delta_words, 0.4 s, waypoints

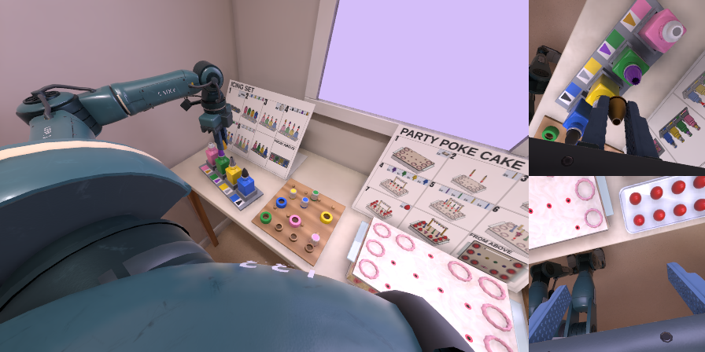R 451 241 -89, 0 100 0, 79 0 -62, 110. L -142 356 494, 0 100 0, 33 0 94, 19. Base. Head 38 46. Camera 533, 0 72 69, 100 0 0

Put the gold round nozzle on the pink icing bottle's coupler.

L left 62 down 5 away 69 tipaway 0 close 4 B500500500 E499500
